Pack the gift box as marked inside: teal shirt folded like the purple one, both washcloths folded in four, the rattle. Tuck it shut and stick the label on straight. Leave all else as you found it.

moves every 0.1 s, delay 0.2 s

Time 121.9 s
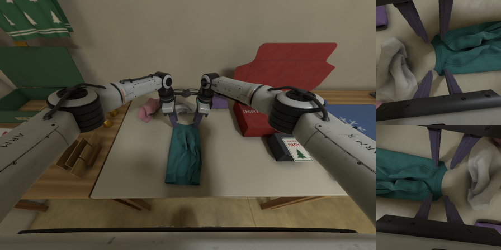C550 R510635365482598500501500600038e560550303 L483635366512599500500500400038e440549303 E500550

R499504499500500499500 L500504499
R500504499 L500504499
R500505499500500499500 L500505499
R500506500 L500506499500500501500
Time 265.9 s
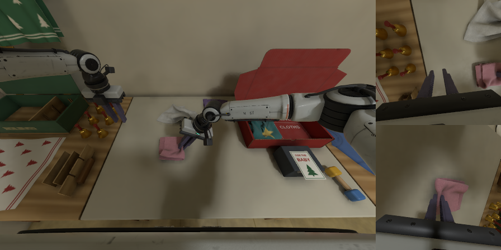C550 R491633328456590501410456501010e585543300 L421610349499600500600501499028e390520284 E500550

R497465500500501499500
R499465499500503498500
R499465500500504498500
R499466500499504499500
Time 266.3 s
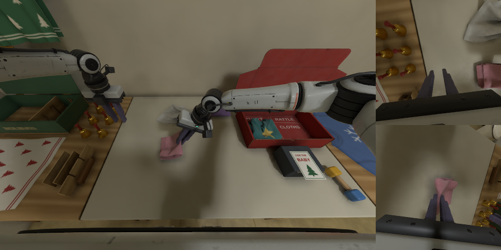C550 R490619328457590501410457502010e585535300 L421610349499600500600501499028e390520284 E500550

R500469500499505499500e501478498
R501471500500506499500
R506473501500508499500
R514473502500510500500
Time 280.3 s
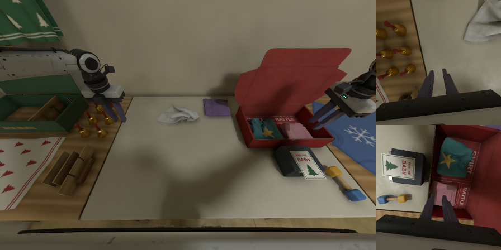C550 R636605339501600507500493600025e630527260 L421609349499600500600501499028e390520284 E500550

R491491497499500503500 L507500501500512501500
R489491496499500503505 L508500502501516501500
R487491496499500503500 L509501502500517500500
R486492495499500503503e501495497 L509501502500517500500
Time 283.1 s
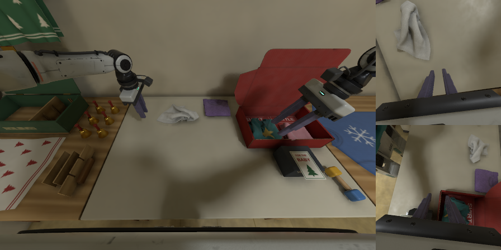C550 R581593324458591501500500600045e633527253 L446613363503599510487510401026e406528296 E500550

R471503494500500509500 L509507510502516499500
R470504495500500508500 L508507509502516499500e508504504
R469504495500500508500 L508508508502517500500
R469505495500500508503 L507507508502517500503
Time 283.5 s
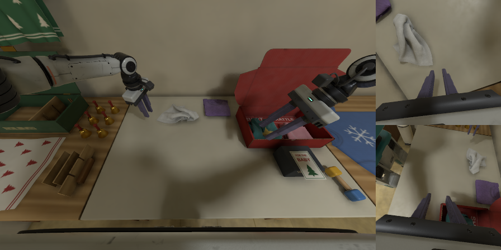C550 R568595321447585501501500600048e633528253 L450616367506599511462513408026e409531298 E500550

R468506496501500508500 L508508509502517499500
R467505497501500509500 L507508509502516499500
R467505499500500512500 L507508508502513500496
R465506500500500515500e496505510 L507509508501510500500
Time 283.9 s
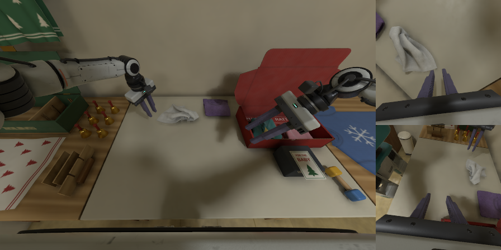C550 R554597319438578501501499600051e632530255 L453619371510599512440515422029e413535299 E500550

R464510501500501516500e495509513 L506510508501508500500
R462512501500500515500 L505510507501508499506
R464512501500500514500 L504509507501507499500
R468511502501501513500 L504510507500507500500
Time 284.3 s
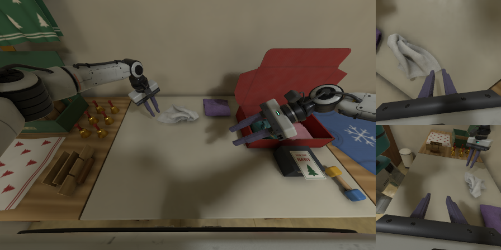C550 R538601319422563501501500600051e630535261 L456624374512599512429516432024e419539301 E500550

R475510501501501511500 L504508506500505500500
R482508500500500508500 L503505503501503500500
R491504501500500504500 L500502502501502500500
R497501500 L499501501
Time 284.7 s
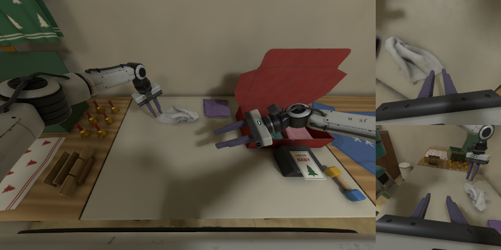C550 R525605319413548501501500600051e627543266 L458627377514599510423517439025e423543302 E500550

hold
hold
R500499500
hold
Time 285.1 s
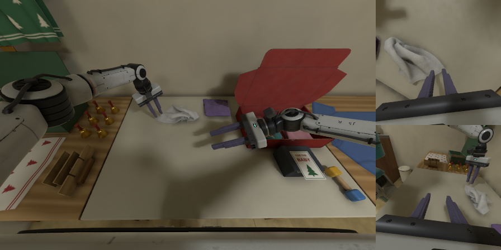C550 R524606320412547501501500600051e627543266 L458628377514598511422517440025e424543302 E500550

R500500500
hold
hold
L500506500
L500513499
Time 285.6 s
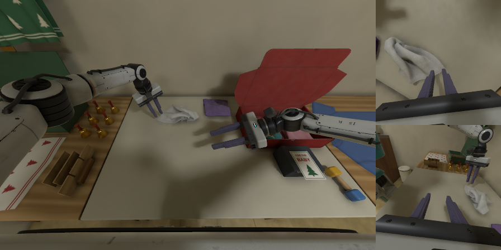C550 R524606320412547501501500600051e627543266 L458628377514598511422517440025e424543302 E500550

L500516499
L499514500
L500509500
hold
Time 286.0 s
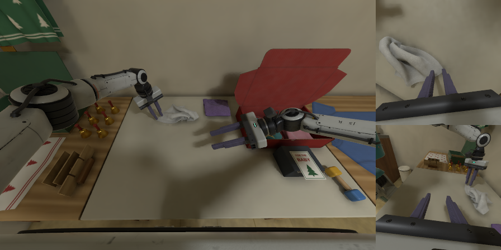C550 R524606320412547501501500600051e627543266 L458634377514598511422517440025e425547302 E500550

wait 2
L500500500
L500501500
L500503500
L500504500
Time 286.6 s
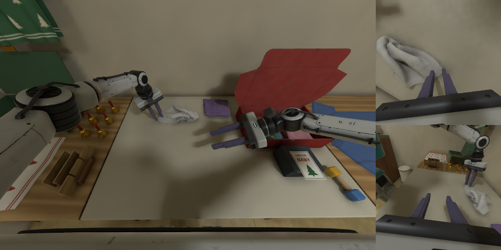C550 R524606320412547501501500600051e627543266 L458635377514598511422517440025e426547302 E500550

L500504500
L501504499
L501504499
L500504499
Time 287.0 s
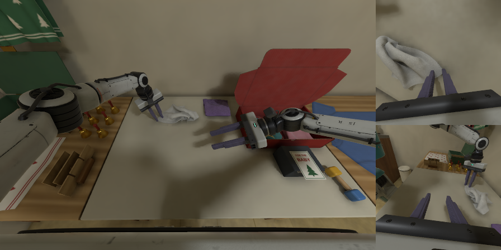C550 R524606320412547501501500600051e627543266 L458636377514598511422518440025e426548302 E500550

L500500500
hold
hold
hold
hold
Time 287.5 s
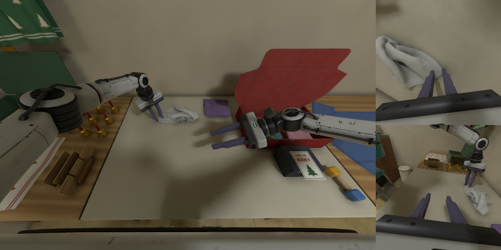C550 R524606320412547501501500600051e627543266 L458636377514598511422517440025e426548302 E500550

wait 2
L499502500
L499503500
L500503500
hold
L500504500
L500504500500500500496
hold
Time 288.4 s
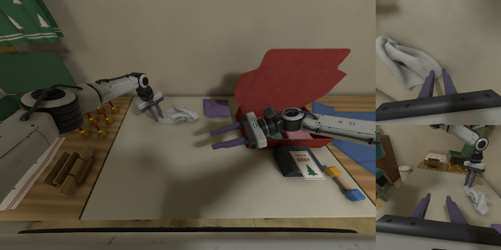C550 R524606320412547501501500600051e627543266 L458636377514598511422518440025e427549302 E500550

hold
L500504500500500499506
L500504500500500499496
hold
hold
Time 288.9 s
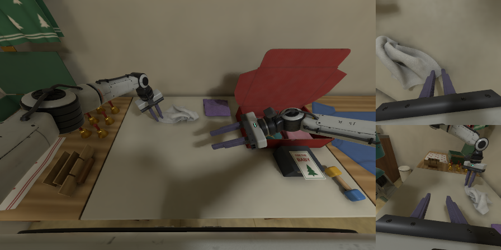C550 R524606320412547501501500600051e627543266 L458637377514598511422518440020e427549302 E500550

L501504501500500500506
L501504501500500500495
hold
L501504500500500500497
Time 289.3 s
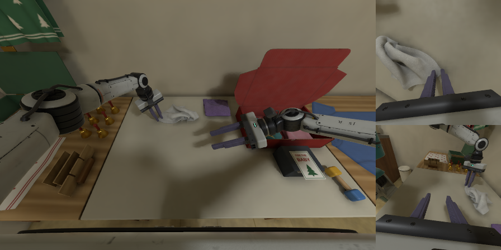C550 R524606320412547501501500600051e627543266 L458637377514598511422518440011e427549302 E500550

hold
L502503500500500500497
hold
L502503501500500500507
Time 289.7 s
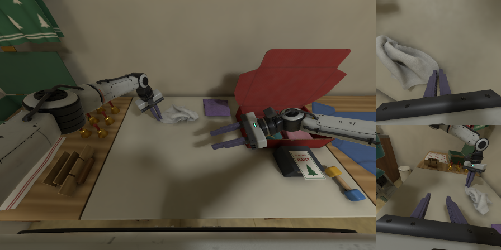C550 R524606320412547501501500600051e627543266 L458637377514598511422517440000e427549302 E500550

L501504501
L501504500
hold
hold
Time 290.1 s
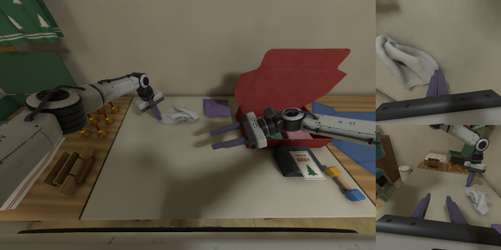C550 R524606320412547501501500600051e627543266 L458637378514598511422517439000e428550302 E500550

hold
L500504499500500500495
hold
L500505500
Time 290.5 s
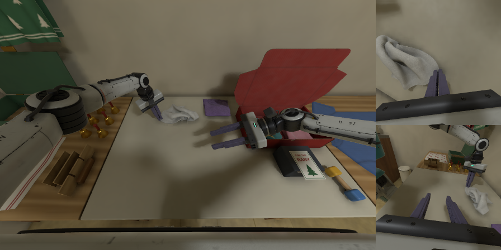C550 R524606320412547501501500600051e627543266 L458637378514598511422518440004e428549302 E500550

hold
hold
L500504499
hold
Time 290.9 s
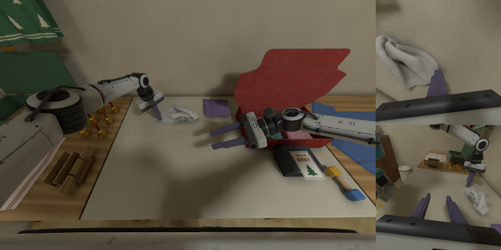C550 R524606320412547501501500600051e627543266 L458637378514598511422518439000e428550302 E500550

hold
L501504500
hold
hold
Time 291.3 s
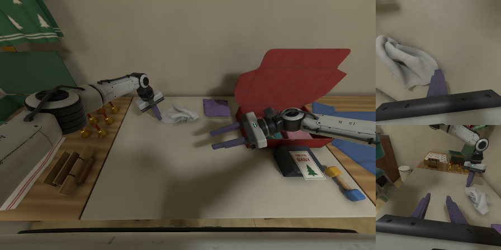C550 R524606320412547501501500600051e627543266 L458637378514598511422518439000e428550302 E500550

hold
L501502500
hold
L502501501499501501500
L503500502
L503499502499500501500
L502498501499500501500
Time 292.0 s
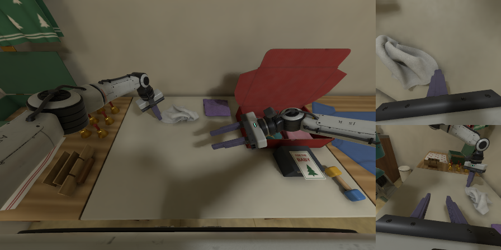C550 R524606320412547501501500600051e627543266 L459637378513599510422517440000e431550302 E500550

L503499501499500501500
L502499502499500502500
L503500502500500503500
L503500502501500504500
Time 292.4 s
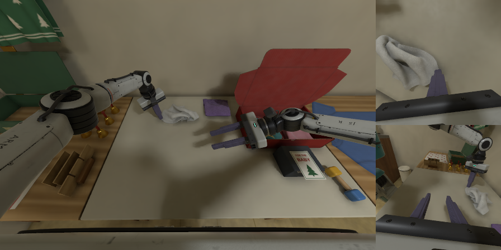C550 R524606320412547501501500600051e627543266 L460636379512599508422514440000e438551302 E500550

L502500502501500504500
L502500502501500503500
L501501501500499503500
L502501501
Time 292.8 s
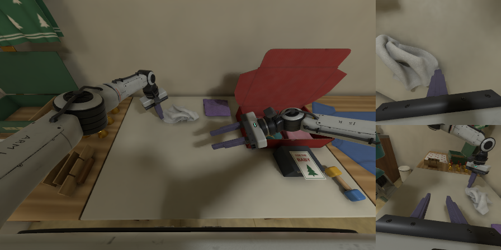C550 R524606320412547501501500600051e627543266 L461636380507599509421511440000e442551302 E500550

L502501501500500501500
L500500501
hold
L500500500
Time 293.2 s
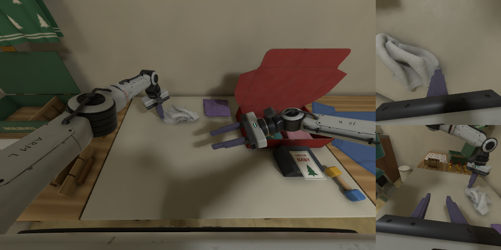C550 R524606320412547501501500600051e627543266 L461636380504599509421509439000e447552302 E500550

hold
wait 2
L498502500
L496503499
L496503497
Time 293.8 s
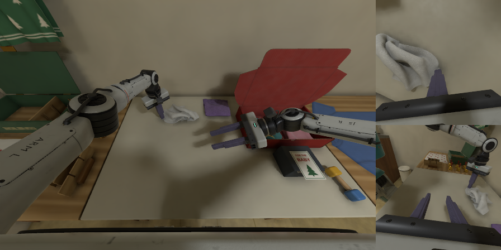C550 R524606320412547501501500600051e627543266 L461636380504599509421509439000e447552302 E500550

L495503495499500501500
L494503493498500501500
L495503492
L494503491498500500500
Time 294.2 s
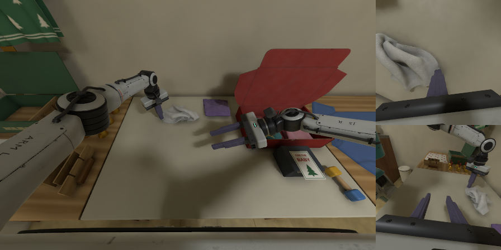C550 R524606320412547501501500600051e627543266 L460637379504600509421508439000e440551303 E500550

L494503489
L495503488498500501500
L495503488497500501500
L495503487
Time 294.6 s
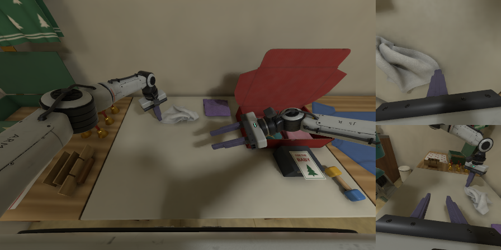C550 R524606320412547501501500600051e627543266 L458637375504600507421507439000e431548302 E500550

L495503485498500500500
L495503485498500500500
L495503486497500500500
L496503489
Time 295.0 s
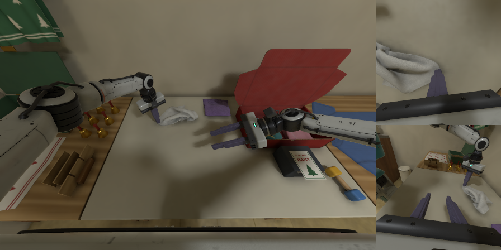C550 R524606320412547501501500600051e627543266 L456637370503600505421506439000e424547302 E500550

L497503491
hold
L498503497499500501500
L499503498
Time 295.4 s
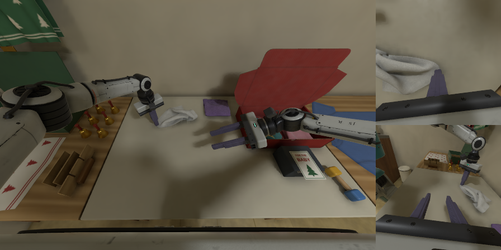C550 R524606320412547501501500600051e627543266 L455637366503600503421505439000e420546301 E500550

hold
hold
L500497499500500500500
L500493499
L499491499499500499500
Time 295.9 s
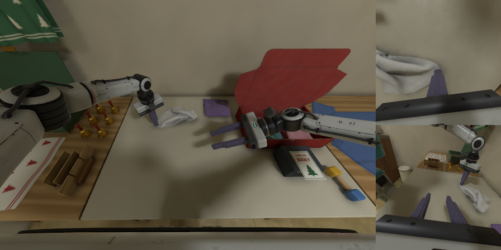C550 R524606320412547501501500600051e627543266 L455637366503600503421504439000e420545301 E500550

L499491499499500499524
L498491499501500499500
L498491498501500498500
L498494499
